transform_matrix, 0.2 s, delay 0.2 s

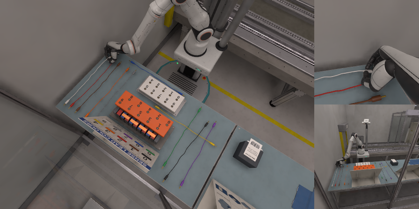R 467 -497 10, 48 -27 -84, -49 -87 0, 0, tips 25 51 154, 26 78 156, 9 61 96, -14 57 85, -30 57 77. Base. Camera 942 165 1113, -32 -14 -94, -54 84 5
matrix: 0.730 -0.486 0.480 0.467 -0.406 -0.874 -0.268 -0.497 0.549 0.001 -0.836 0.010; gripper: 0.000; thumb: 0.025 0.051 0.154; index: 0.026 0.078 0.156; middle: 0.009 0.061 0.096; ring: -0.014 0.057 0.085; little: -0.030 0.057 0.077
base: 0.000 0.000 0.000

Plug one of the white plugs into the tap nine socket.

matrix: 0.714 -0.480 0.509 0.486 -0.385 -0.877 -0.286 -0.441 0.584 0.008 -0.812 0.048; thumb: 0.025 0.054 0.154; index: 0.026 0.076 0.155; middle: 0.009 0.063 0.092; ring: -0.015 0.060 0.082; little: -0.030 0.058 0.075
